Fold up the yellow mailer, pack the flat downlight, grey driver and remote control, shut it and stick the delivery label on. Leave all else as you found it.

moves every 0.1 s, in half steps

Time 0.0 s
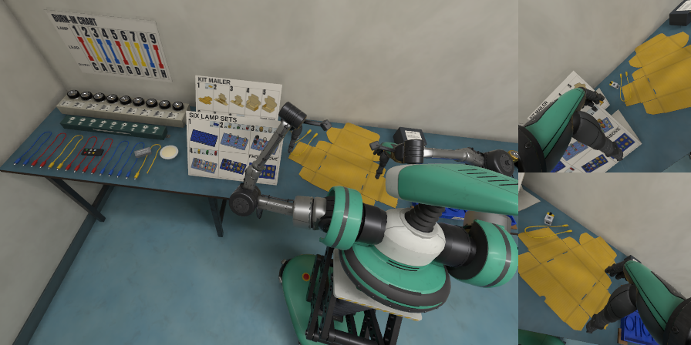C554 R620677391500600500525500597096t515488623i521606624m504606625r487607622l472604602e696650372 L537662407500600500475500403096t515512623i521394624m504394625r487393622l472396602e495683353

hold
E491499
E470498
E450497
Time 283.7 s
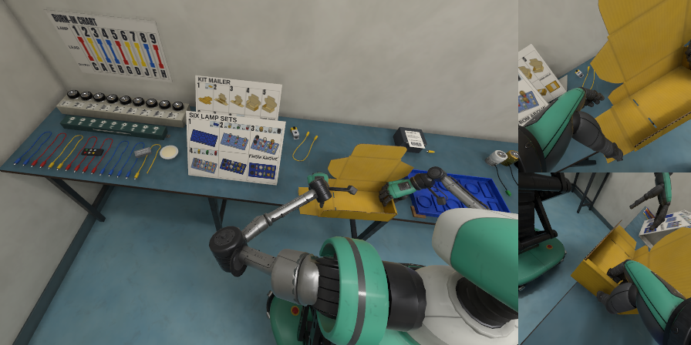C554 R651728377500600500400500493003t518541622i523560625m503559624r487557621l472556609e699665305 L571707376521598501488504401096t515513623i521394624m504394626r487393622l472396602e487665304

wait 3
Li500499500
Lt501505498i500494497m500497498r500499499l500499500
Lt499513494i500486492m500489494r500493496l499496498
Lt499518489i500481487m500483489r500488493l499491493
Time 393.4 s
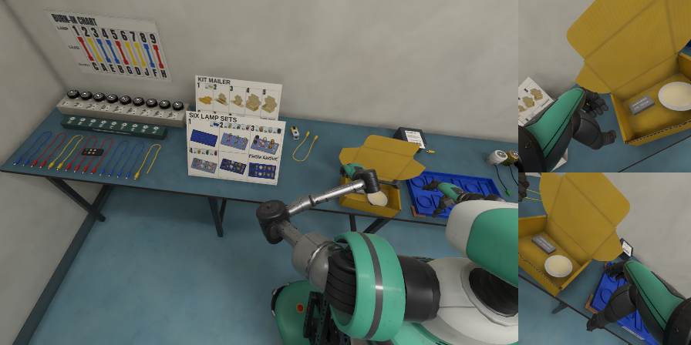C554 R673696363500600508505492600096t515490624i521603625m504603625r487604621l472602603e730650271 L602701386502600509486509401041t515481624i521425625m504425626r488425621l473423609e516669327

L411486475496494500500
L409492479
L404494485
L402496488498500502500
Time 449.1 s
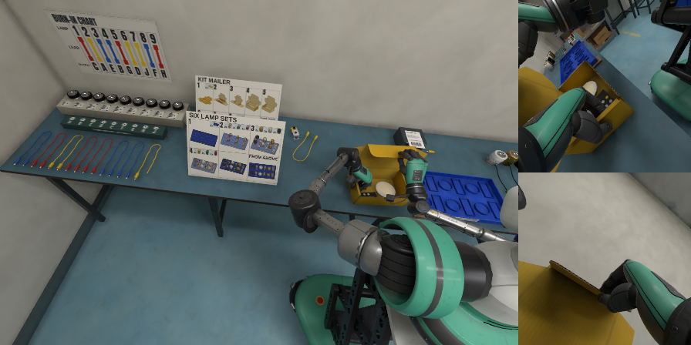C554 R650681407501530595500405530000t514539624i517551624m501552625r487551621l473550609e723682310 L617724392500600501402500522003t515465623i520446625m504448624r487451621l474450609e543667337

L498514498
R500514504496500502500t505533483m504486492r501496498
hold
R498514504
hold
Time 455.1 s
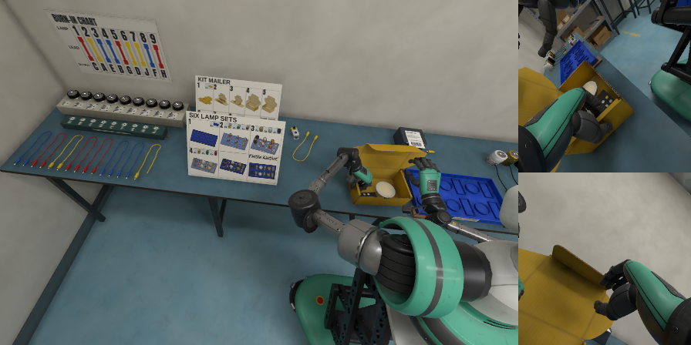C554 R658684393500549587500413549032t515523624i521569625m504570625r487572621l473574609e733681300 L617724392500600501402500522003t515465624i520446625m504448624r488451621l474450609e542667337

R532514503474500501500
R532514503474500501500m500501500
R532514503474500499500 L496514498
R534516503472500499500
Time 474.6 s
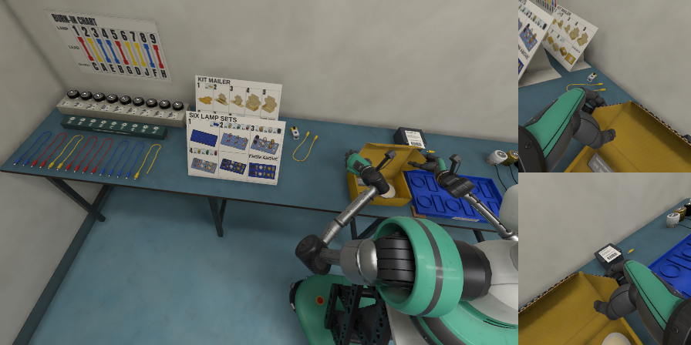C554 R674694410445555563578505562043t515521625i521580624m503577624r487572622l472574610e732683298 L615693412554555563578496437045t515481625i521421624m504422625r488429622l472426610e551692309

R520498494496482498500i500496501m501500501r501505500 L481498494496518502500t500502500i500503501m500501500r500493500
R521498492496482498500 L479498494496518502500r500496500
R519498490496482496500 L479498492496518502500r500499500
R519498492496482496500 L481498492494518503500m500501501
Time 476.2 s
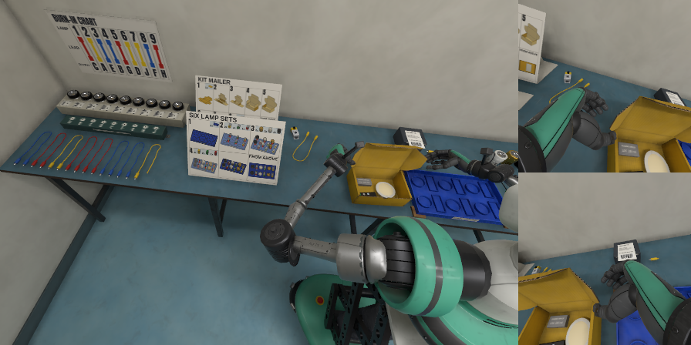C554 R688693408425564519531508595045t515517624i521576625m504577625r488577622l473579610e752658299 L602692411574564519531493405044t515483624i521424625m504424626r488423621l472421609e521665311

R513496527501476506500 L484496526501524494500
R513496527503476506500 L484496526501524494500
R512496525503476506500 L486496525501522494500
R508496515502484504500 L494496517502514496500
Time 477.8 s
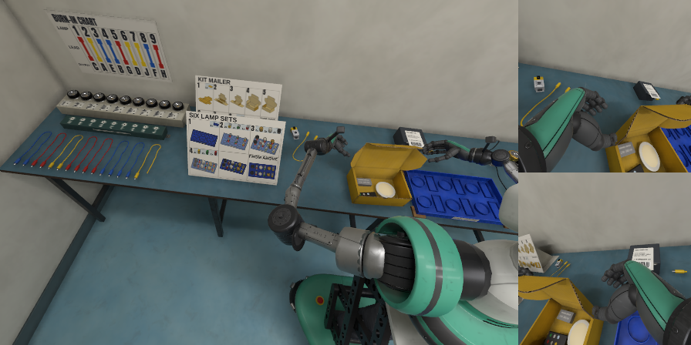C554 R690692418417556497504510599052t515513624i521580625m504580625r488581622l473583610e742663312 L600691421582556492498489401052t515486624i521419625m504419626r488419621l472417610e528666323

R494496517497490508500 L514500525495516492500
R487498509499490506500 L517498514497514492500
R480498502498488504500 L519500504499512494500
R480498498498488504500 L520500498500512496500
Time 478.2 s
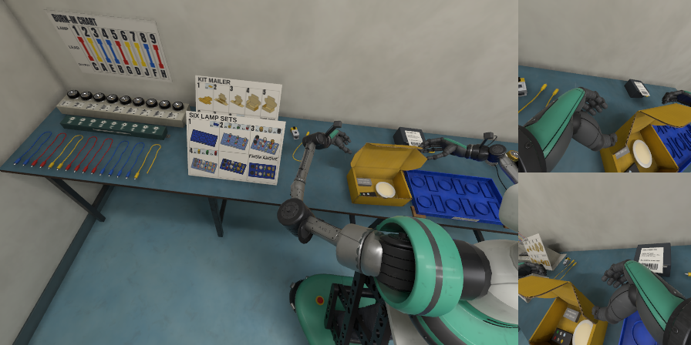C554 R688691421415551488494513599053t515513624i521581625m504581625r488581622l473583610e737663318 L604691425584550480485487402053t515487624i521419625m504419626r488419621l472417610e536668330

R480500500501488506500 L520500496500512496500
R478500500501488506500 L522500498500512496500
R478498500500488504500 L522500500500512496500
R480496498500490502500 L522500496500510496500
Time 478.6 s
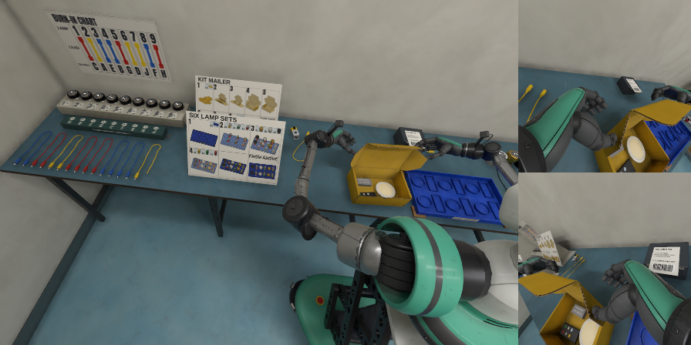C554 R683691420414547480485513598053t515513624i521581625m504581625r488581622l473583610e733664322 L609691424583548472475487404053t515487624i521419625m504419626r488419621l472417610e540669333

R481498496500490502500 L519498490500510498500
R481498492500490502500 L517496488500510498500
R483496492500492500500 L517496488500508498500
R485496493500492500500 L515498490500508500500t501501500
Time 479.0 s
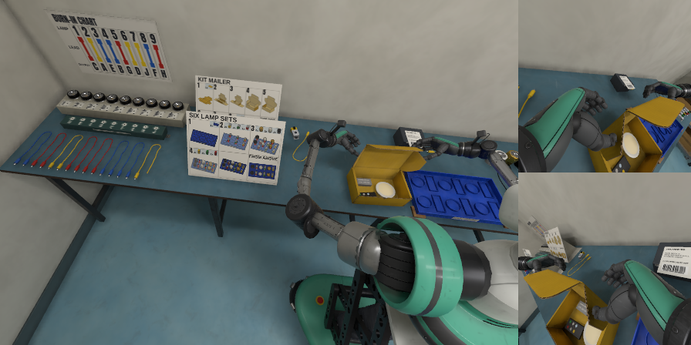C554 R680690419415547475478512597053t514513624i521581625m504581625r488581622l473583610e731664324 L613690422582546467469487406053t514487624i521419625m504419626r488419621l472417610e542670334

R485498493500492502500 L514500495500506500500
R485502495500494502500 L514500497500506500500
R485502495500494500500t501500500 L514500495500506500500
R485500495500494500500 L513498493500506498500
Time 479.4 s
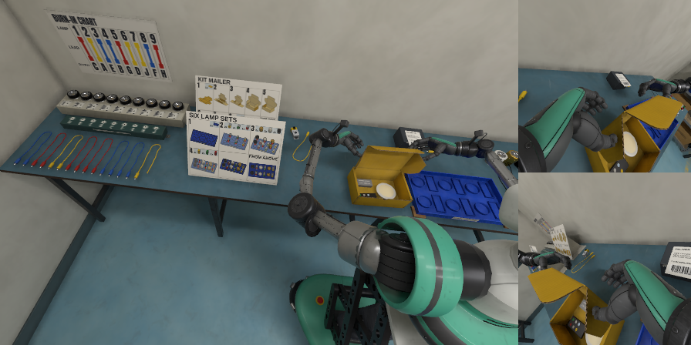C554 R677690418416546470473512595053t514513624i521581625m504581625r488581622l473583610e729664325 L615691421580546462464487408054t514488624i521419625m504419626r488419621l472417610e544670336

R485498495500494500500 L514498495500506498500
R485500495t502500500 L514498497
R488500497500496500500 L512500497500504500500t502499500
R488500499 L512500497500504500500
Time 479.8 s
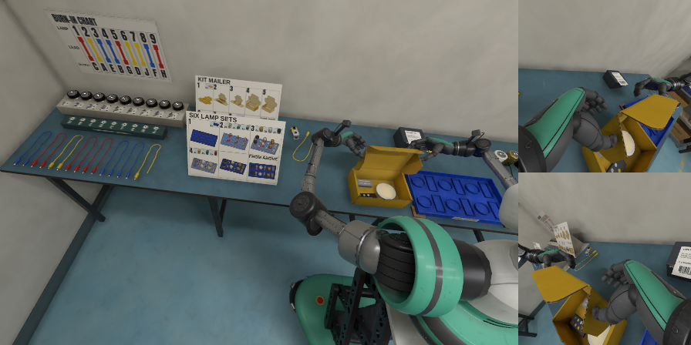C554 R674691417418546467469512594054t515512624i521581625m504581625r488581622l473583610e728664326 L618690420579546459460488409055t514489624i521419625m504419626r488419621l472417610e546670337

R488498501500498502500t502501501 L512500497
R488500499500498502500 L512500499502502500500
R488500499502496500500 L510502499502504500500t503498500
R488500497502496500500t502502500 L510500499
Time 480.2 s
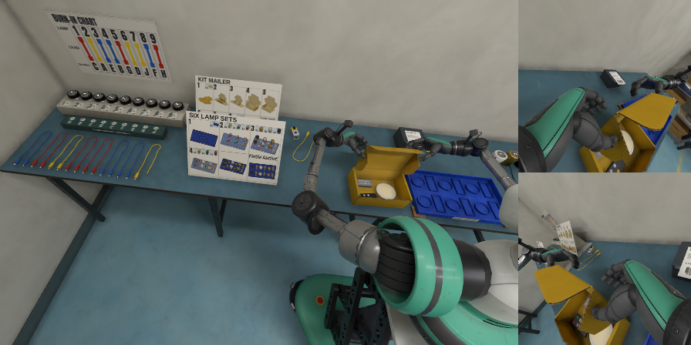C554 R672690417418546465467512594054t515512625i521581625m504581625r488581622l473583610e726664328 L620691420578546458458489410055t515489624i521419625m504419626r488419621l472417610e547670338

R490500497t502502500 L510500499500502500500t502497500
R492500497 L508500497
R496500498500500500500t502502500 Lt502496500
hold
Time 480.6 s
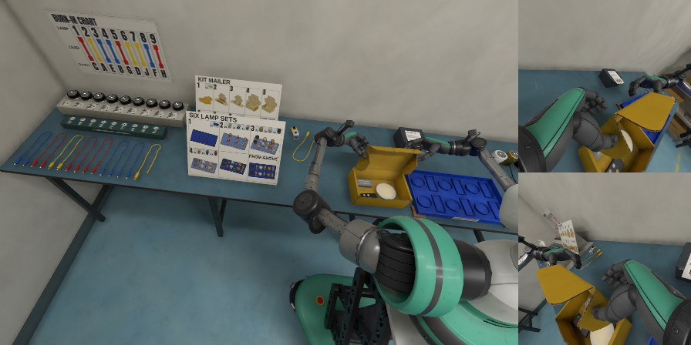C554 R671691416419546464465511593054t515512625i521581625m504581625r488581622l473583610e726664328 L621691419578546457457488411055t515488624i521419625m504419626r488419621l472417610e548670338

hold
Lt501496500
hold
hold
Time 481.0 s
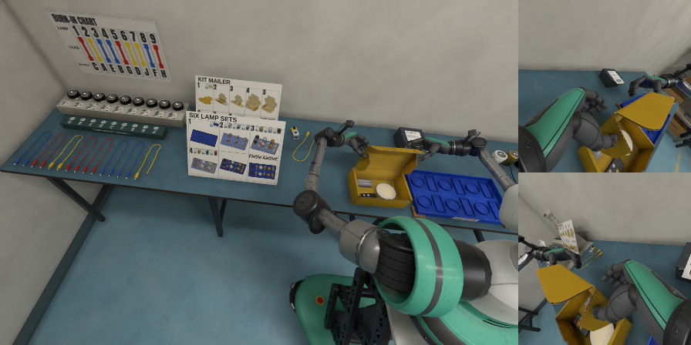C554 R671691416419546464465511593053t515513625i521581625m504581625r488581622l473583610e726664328 L621691419578546457457488411054t516488624i521419625m504419626r488419621l472417610e548670338

Rt501501499
R498500496t500500499i500495500m500495500r500495500l500497499e508498497 L502500498t500494500i500505500m500505499r500505500l500504500
R497502490502502500500 L501500494502500500500
R499502486504502500500t500499500i500495500m500495500r500495500l500496500 L501500490504502500500i500505500m500505500r500505500l500504500e489500493
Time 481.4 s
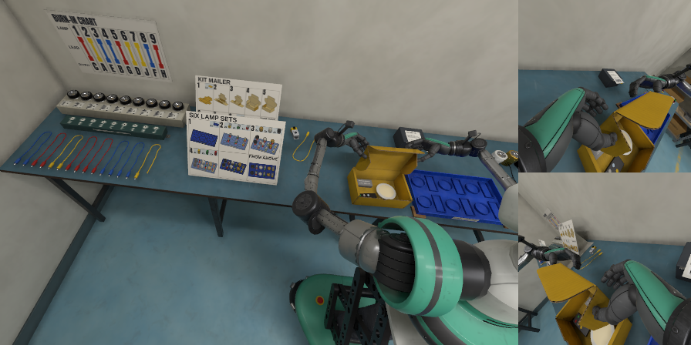C554 R671691415418546465466510593049t514513624i521576625m504576625r488577622l473580609e727664327 L621691419578546457456489411047t515485624i521423625m504423625r488423621l472421610e548670338

R500502484t501505501i500499500m500501500r500495500l500495500 L499502488504502500500t500497500i500501500m500499500r500504500l500504500
R503500486502502500500t501509500i500499500m500501500l500495500 L499502488504500500500t500494499i500501500m500499500
R503502486504502500500t501509500i500498500m501500500 L499502488504500500500t500492499i500503500m500501500r500502500
R501502486506502499500t501507500i500497500m500498500r500498500l500497500 L501502488506502499500m500503500r500503500l500503500
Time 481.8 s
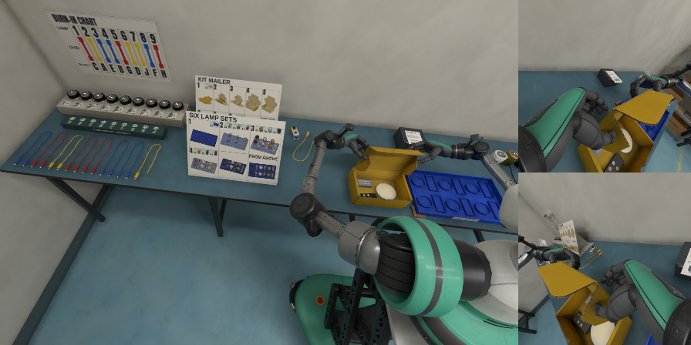C554 R671691412418547467467508594040t515520624i521574625m504576625r488573622l472575609e730666323 L621691416577547457455492411040t515480624i521426625m504424625r488427621l472424610e546671336

R499504486510502501500t501506500i500496500m500497500r500497500l500497500 L501500488510500499500t500495500i500503500m500503500r500503500l500503500
R497502486514500501500t500498500i500501500m500499500r500502500l500502500 L499502486514500499500t500502501i500499500m500501500r500498500l500498500
R498502484514500499500 L498502484514500499500
R499500486514500499500t500496500 L500502484514500499500t500504501
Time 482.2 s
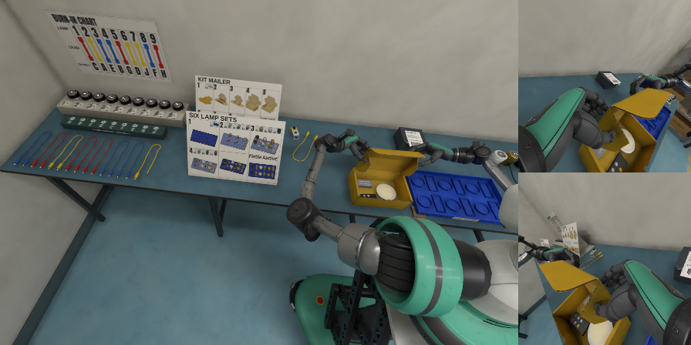C554 R671692410418551472467499594040t514519624i521574625m504575625r488574622l472576609e733668319 L621691413577550461455501411040t515480624i521426625m504426625r488426621l472424610e543672332

R499502486514500499500t501498501 L501502486514500499500
R498504484514500501500r500501500 L500504484514500499500
R499502486514500501500 L501504486514500499500t501501500
R499504486514500499500 L501504486514500499500
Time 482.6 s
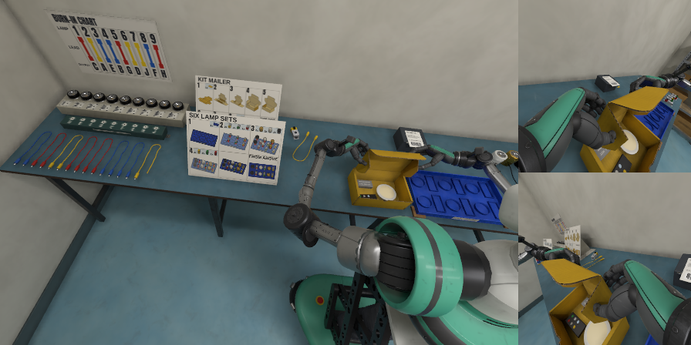C554 R671692407419554477467490594042t515518625i521575625m504575625r488575622l472576609e735670314 L621692411578553467455510411041t515482625i521426625m504426625r488425621l472423610e541674328

R499504486514500499500 L501504486514500499500
R499504486514500501500 L500506484514500499500
R499506486514500501500 L500504484514500499500t501499499
R498506484514500499500t501501500 L500506484514500499500
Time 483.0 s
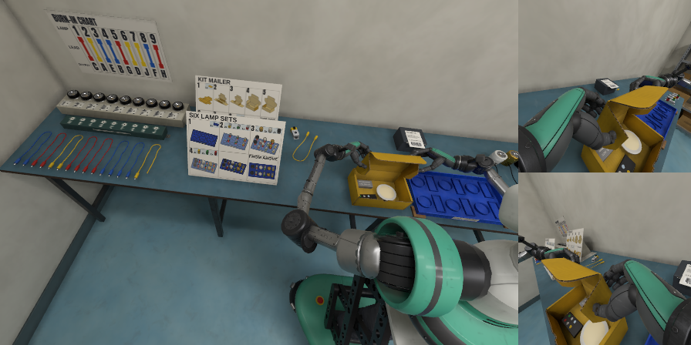C554 R671693404419556483467480592042t515518625i521575625m504575625r488575622l472576609e736672310 L620693408578556473455520413042t515482624i521425625m504426625r488425621l472423610e539677324

R499506486516500498500 L499508486516500498500
R499508486516500498500t500502499i500499500e508506479 L499508486516500498500t500495500i500502500m500501500r500504500l500504500
R497508486514500501500 L501508486516500498500t500488499i500506500m500503500r500505500l500505500
R497508486516500500500 L501508486516500498500t501481497i499510499m500504499
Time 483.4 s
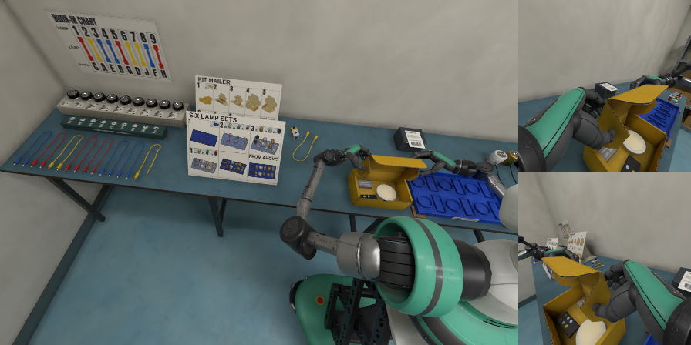C554 R671695402420558489466470589042t516518624i521576626m504575625r488575622l472576609e738674305 L620695405579558479455531416035t515476624i521425626m504428625r488429621l472427610e538679319

R497508486516500500500i500498500 L503508486516500498500t501485497
R499506488512500499500t500504500i500497500r500495500l500496500 L503508488512500499500t501495499i499508499m500503500r500502500l501503500
Rt500510499i500495499m500498500l500495500 Lt500503501i500505499r500504500l501504500
Rt501514498i500493499m500497500
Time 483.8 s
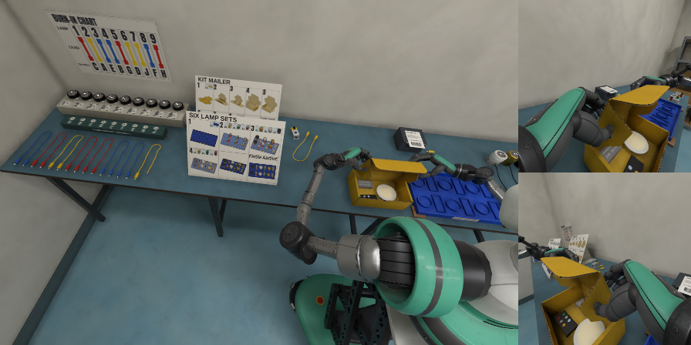C554 R671696400420559493466464587037t515522624i521574625m504574625r488571622l472572609e738676302 L620696404579559484456537418027t515471623i521428625m504431625r488433621l473431610e538681316

Rt501509499i500495499m500498500 Lt500503501i500503499m500499500
Rt501503500m500498500r500497500l500497500 Li500503500m500500501r500502500l500502500
Ri500496500m500498500r500496500 Lt500502500
Rt501500500l500497500 Li500502500
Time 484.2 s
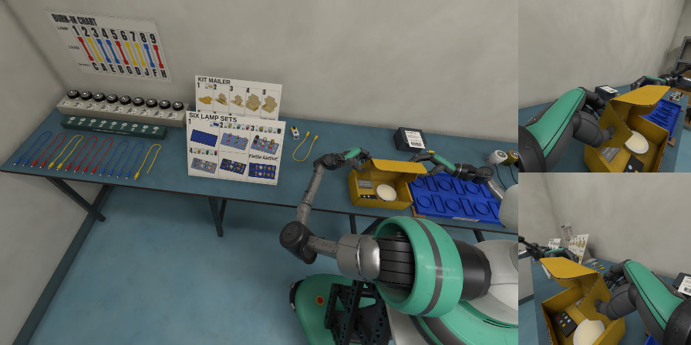C554 R670696400420559493466464587031t515525624i521572625m504571625r488567622l472569609e738676302 L620696404579559484456537418029t515474623i521429625m504431626r488435621l473433610e538681316

Ri500497500 Lt500502501
Rt500499500i499498499 Lt501501501
hold
R500502498502500500500i500499500m500501500 L502500498502500500500t501501500i500501500m500499499
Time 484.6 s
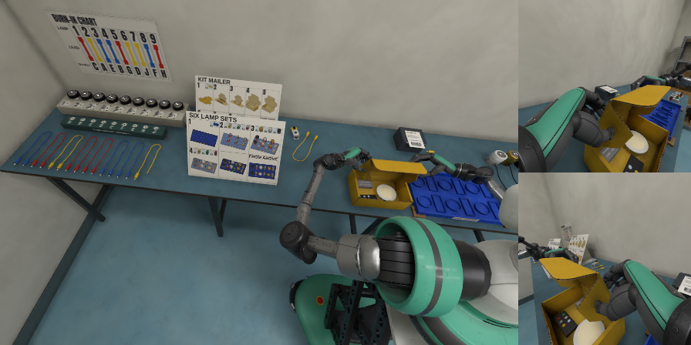C554 R671696400420559493466464587032t515523624i521571625m504570625r488566622l472568609e738676302 L620696404579559483456537418030t515475624i521429625m504431626r488435621l473433610e538681316

R497504494508500499500 L501504494506500499500
R497506488512500499500 L499506490512500499500e495504486
R497508486514500499500 L499506488514500499500
R497508488514500501500t501500500 L499508488514500501500
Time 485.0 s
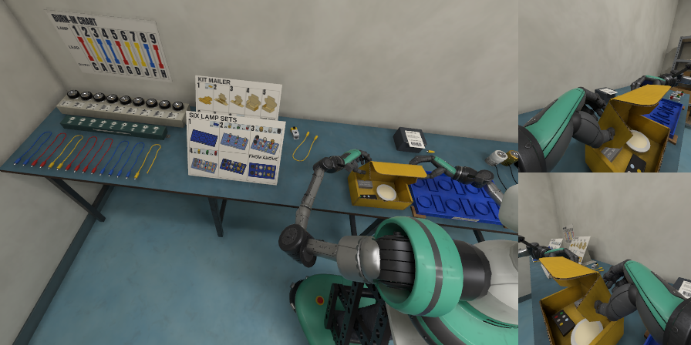C554 R670697398420561499466457584033t515523624i521571625m504571625r488566622l472568609e738677299 L620697402579560488456543421032t515476624i521429625m504430625r488435621l473433610e537682314

R497508488514500501500 L501508490514500499500
R499510488516500498500 L501510490516500498500
R497510488516500498500 L501510490516500498500
R497510488514500499500 L501508490514500499500
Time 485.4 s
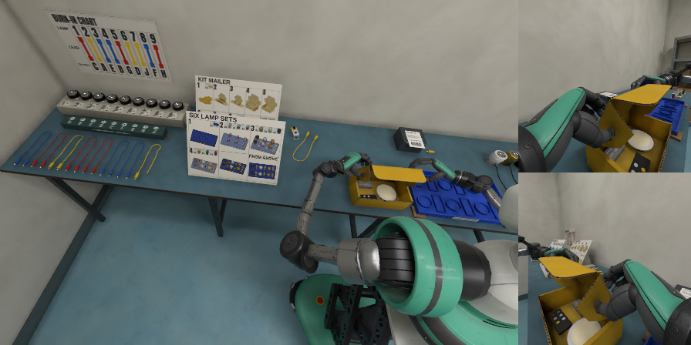C554 R670699396421561505466448578034t515523624i521571626m504571625r488566622l472568609e737680295 L620699400580560495456552427032t515476624i521429625m504430625r488435621l473433610e538684310

R497508488514500499500 L501508490514500499500
R497508490514500501500 L499508490514500499500
R497510488514500501500 L499508488514500499500
R499510488514500499500 L501508490514500499500
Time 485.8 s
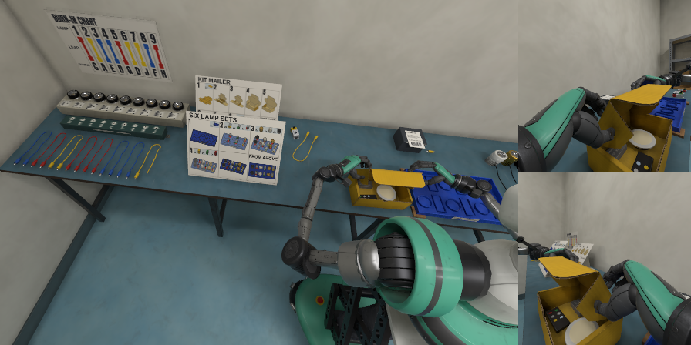C554 R670700394421560512465441573034t515523624i521571626m504571625r488566622l472568609e735683292 L619700398580560501457560433032t515476624i521429625m504430625r488435621l473433610e540687306

R499510488514500499500 L501510490514500499500
R499510490514500499500 L499510490516500498500
R497510492516500498500 L501510490516500498500
R497510492516500500500 L501510492516500498500i500501500
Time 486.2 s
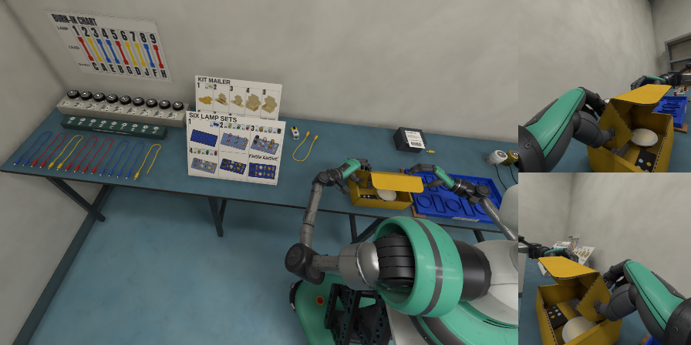C554 R670702393422560519465433566034t515523624i521571626m504571625r488566622l472568609e732686288 L619702396581558508457567440032t515477624i521429625m504430625r488435621l473433610e543690302

R497510490516500500500 L501510492516500498500
R497512490516500498500e489510487 L499512492514500499500
R497512492514500499500 L501512492514500499500
R497512494514500499500 L501510494514500499500
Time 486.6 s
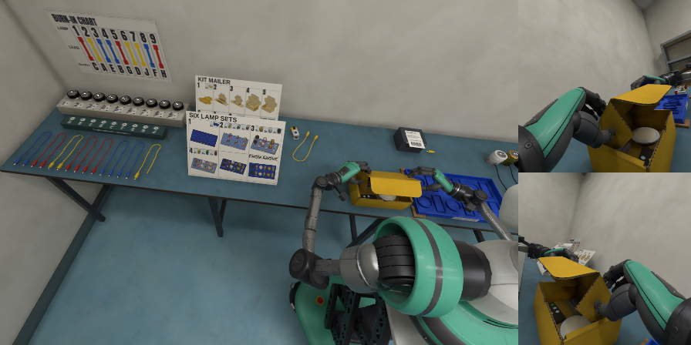C554 R670704391422558524464427559034t515523624i521571626m504571625r488566622l472568609e730688285 L619704395581557513458573447032t515477624i521429626m504430625r488435621l473433610e546692298

R497510494514500499500 L501510494514500499500
R497512494514500499500 L501512494514500499500
R497512492514500501500 L501512494514500499500
R497510494512500501500t499500500 L501512494512500499500
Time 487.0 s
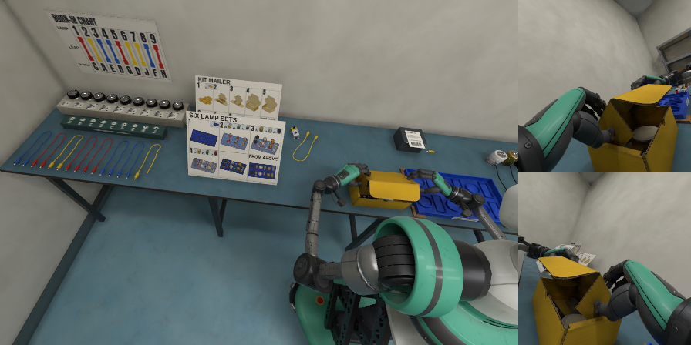C554 R670706390423556530464422551034t515523624i521571626m504571625r488566622l472568609e726691283 L619706394582554519458579455032t515477624i521429626m504430625r488435621l473433610e549694296

R498506496 L502508496508500499500
R498502500502500500500
Rt501500500
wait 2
R502502500i499500500 L500500500
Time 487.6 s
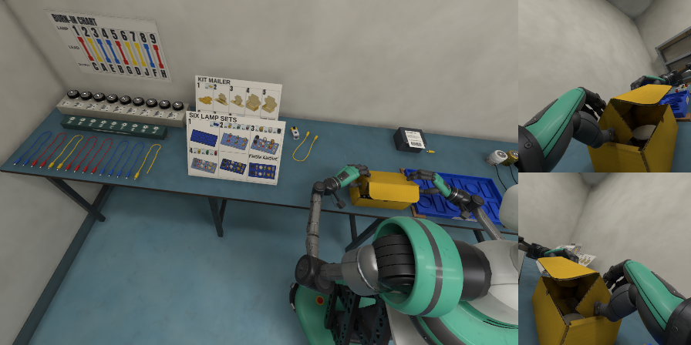C554 R670707389423555532464421549034t515522624i521571625m504571625r488566622l472568609e725691283 L619707393582553521459580457032t515477624i521429626m504430625r488435621l473433610e551695295

R504502498t500501500i500501500 Li500501500
R504502498t500499500m500501500r500501500l500501500 L498500498t500501500i500499500m500499500r500499500l500499500
R504500496t500498500i500501500m500502500r500502500l500502500 L498500498t500502500i500498500m500498500r500498500l500498500
R506500495t500497500i500502500m500503500r500503500l500503500 L498502498t500503500i500498500m500497500r500497500l500497500
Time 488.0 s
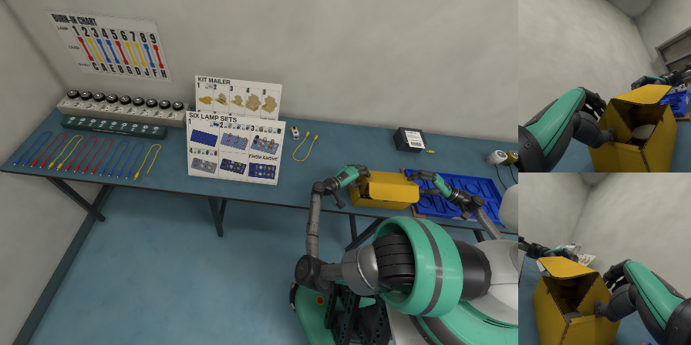C554 R670707389423555532464421549036t514521624i521573626m504572625r488567622l472569609e725691282 L619707393582553521459580457034t515477624i521427626m504429625r488435621l473432610e550695295

R504500496t500496500i500502500m500503500r500503500l500503500 L498502496t500503500i500497500m500497500r500497500l500497500
R502500498t501492500i500507500m500507500r500509500l500509500 Lt501508500i500494500m500494500r500491500l500491500
Rt501491500i500507499r500512500l500512500 Lt501508500i500494499r500488500l500488500
R500500500i500506499r500509500 Lt501507500m500496500
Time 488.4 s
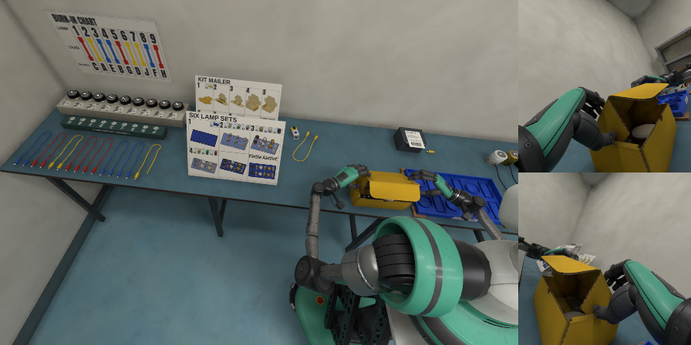C554 R671707388423555532464421549051t515514624i521580625m504579625r487577622l472579609e725691282 L618707393582553521459580457048t515484624i521421626m504423625r488425622l473423610e550695294

Rt500499501 Lt501504500
Ri500500501
Rt500502500i500498500 Li500501500
Ri500498500 Lt501498500r500502500
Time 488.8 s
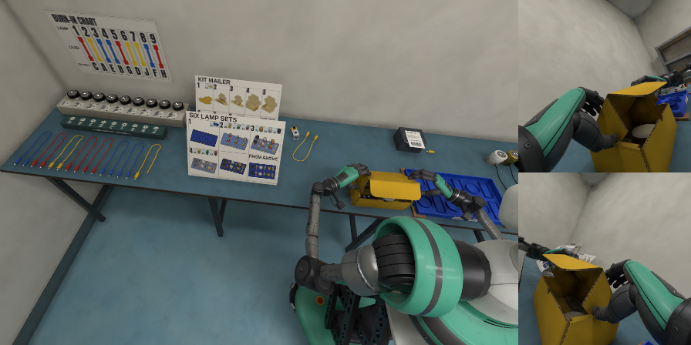C554 R671707388423555532464420549053t515513624i521582625m504580625r487580622l472583609e725691282 L618707393582553521459580457053t515488624i521419625m504422625r488421621l473419610e550695294

L502504500t501490500i500504500m500501500r500505500l500505500
Ri500498500 L502506500t501483499i500508500m500503500r500504500
L500506500t501480497i500510499m500505499
L500506500t501490498i499508500m500502500
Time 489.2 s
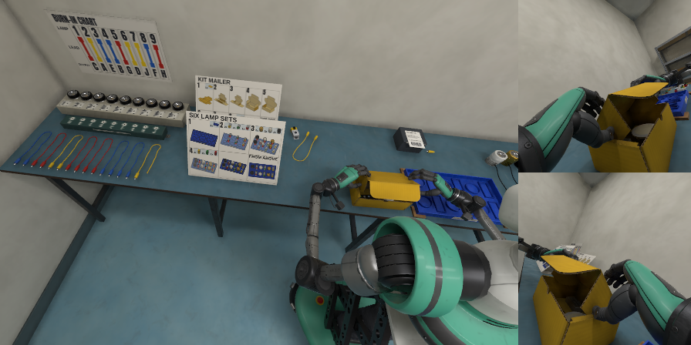C554 R671707388423555532464420549052t515513624i521580625m504580625r487580622l472583609e725691282 L618708392582553521459581457037t515474623i521421625m504424625r488425622l473423610e551695294

L500506500i499508499m500504500r500505500l500504500
R500500500i500501500 Lt500501501i500507500l500505500
L500506500t500503501i500505500m500502500r500504500
Lt500503501i500503500
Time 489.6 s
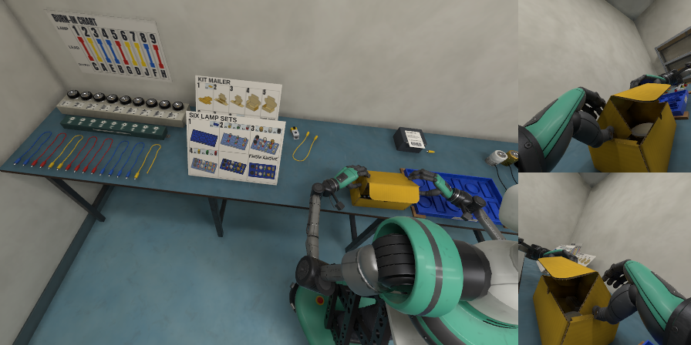C554 R671707388423555532464420549052t515513624i521580625m504580625r487580622l472583609e725691282 L618709392582553521459581457033t515474623i521424625m504427625r488430621l472428610e551695294

Lt500504501
Li500502500m500499501
Lt501503501i500501500
hold
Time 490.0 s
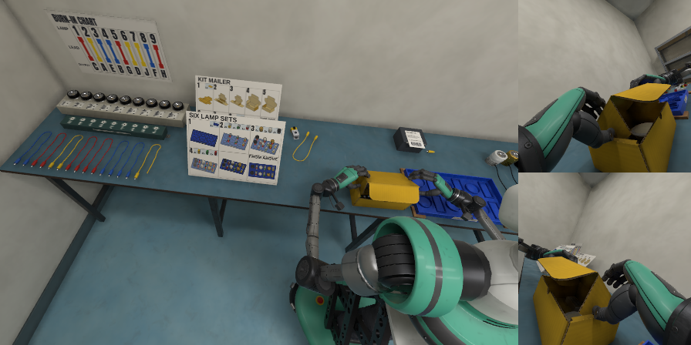C554 R671707388423555532464420549053t515513624i521581625m504580625r487580622l472583609e725691282 L618709392582553521459581457037t514477624i521423625m504426626r488430621l472428610e551695294

L500504500t501502500
L502504500
L502504500
L502506500
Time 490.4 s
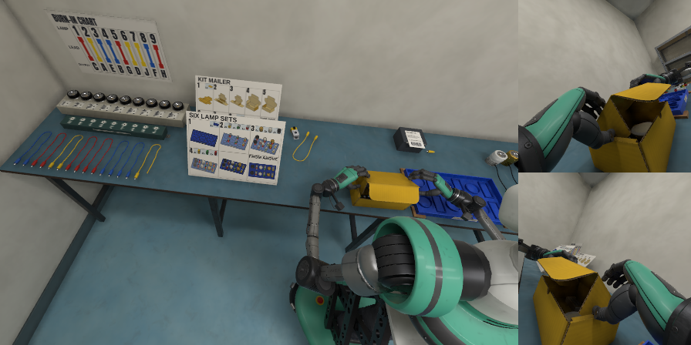C554 R671707388423555532464420549053t515513624i521581625m504580625r487580622l472583609e725691282 L618709392582553521459581457039t515478624i521423625m504426626r488430621l472428610e551695294

R514494499 Lt500501500
R540484498
R552476497498496496500 L502504502
R542476500491492491500 L502506502
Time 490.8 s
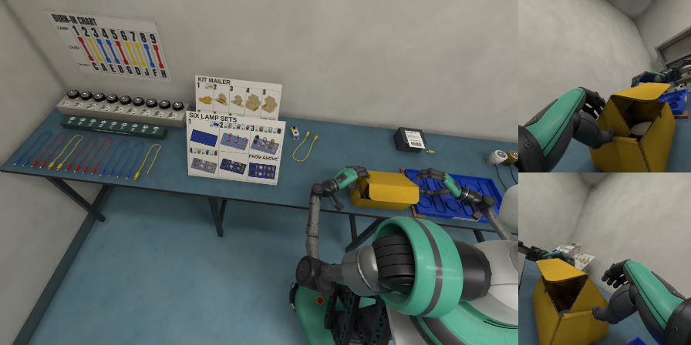C554 R679704388423557530461422549053t515513624i521581625m504580625r487580622l472583609e729689281 L618710392582553521459581457039t515478624i521422625m504426626r488430621l472428610e551695294

R524478502485490487500
R512482501480488484500e549458525
R508482501478486482500
R508482501478486480500 L502506500
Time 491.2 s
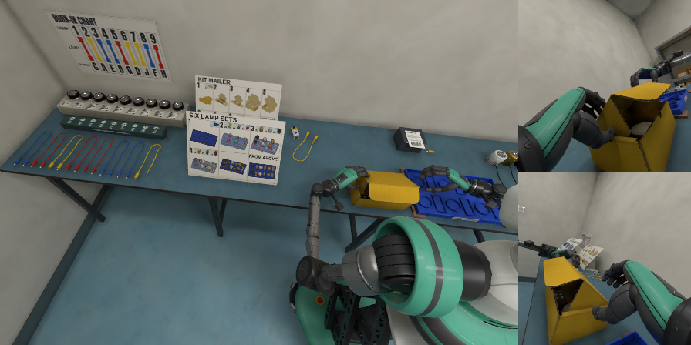C554 R682700387429569514448435555053t515513624i521581625m504580625r487581622l472583609e738681286 L618710392582553521459581457039t515478624i522422626m504425626r488430621l472428610e551695294

R508482501478486480500
R508484501478486482500
R508484501478486482500
R508484501478486480500
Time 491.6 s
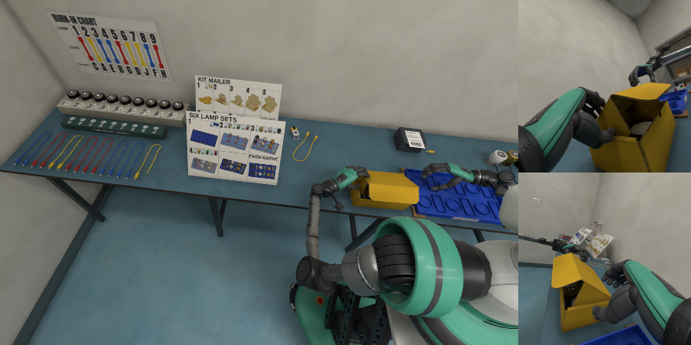C554 R684698386439579495434452558053t515513624i521581625m504580625r487581622l472583609e743674294 L618710392582553521459581457039t515477624i522422626m504425626r488430621l472428610e551695294

R508482501478486480500 L502506502
R506484501478486482500
R502484500480490480500
R492486499484498477500
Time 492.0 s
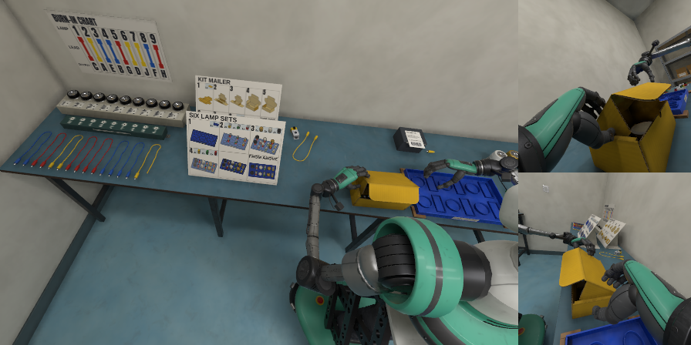C554 R685694385452585478424472558053t515513624i521581625m504580625r487581622l472583609e744668302 L618710392582553521459581457039t516477624i522422626m504425626r488430621l472428610e551695294

R480486496489504475500 L502506500
R469486493491510475500
R465484491493516473500
R463484490495518472500
